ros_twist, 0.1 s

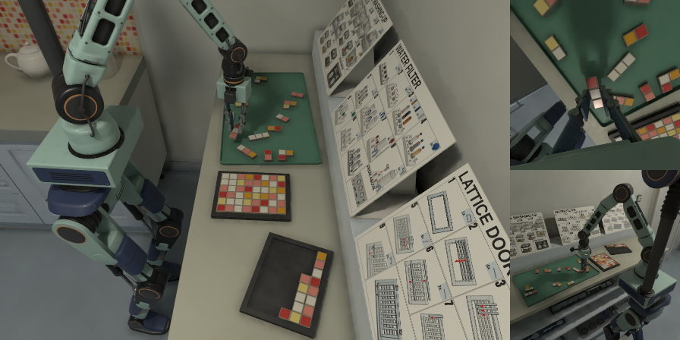R 391 231 67, 0 0 -100, 97 -23 0, 24. Base. Camera 515 -697 835, -4 69 -73, 100 7 1

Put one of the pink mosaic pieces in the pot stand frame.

twist: {linear: {x: 0.051, y: -0.103, z: 0.020}, angular: {x: -0.07, y: -0.02, z: 0.73}}
gripper: {position: 0.018}
cmd_vel: {linear: {x: 0.000, y: 0.000}, angular: {z: 0.00}}
